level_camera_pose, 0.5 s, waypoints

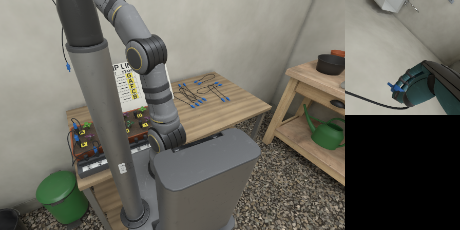R -454 38 745, -52 10 85, -85 0 -53, 8, tips 13 29 104, 18 49 105, 3 50 105. Base. Camera 1544, 0 63 78, 100 0 0
R386510436448510585415500447008t500500500i500500500m500500500 B500500500

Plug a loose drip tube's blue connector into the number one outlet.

R387506435447508585415500447000t502515495i499490496m500494497
